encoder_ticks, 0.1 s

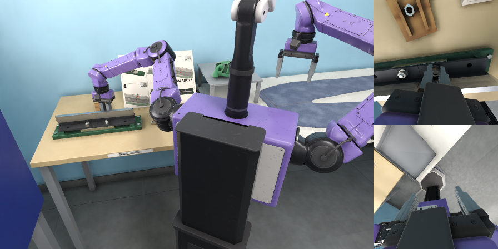R joints 158 38 69 106 101 126 -162, 336 -126 1168, 0 0 -100, 0 -100 0, 94. L joints 120 22 -77 91 83 -80 -65, 243 692 867, 0 0 -100, 29 -96 0, 18. Torso joints 652. Base. Camera -576 -134 1527, 75 35 -56, 42 -91 -1
3846,2485,2829,3251,3198,3479,207,94,3412,2300,1169,3089,2995,1143,1308,18,652,0,0,2048

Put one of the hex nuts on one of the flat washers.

3846,2485,2829,3252,3198,3479,207,94,3414,2300,1171,3088,2992,1145,1287,33,652,0,0,2048
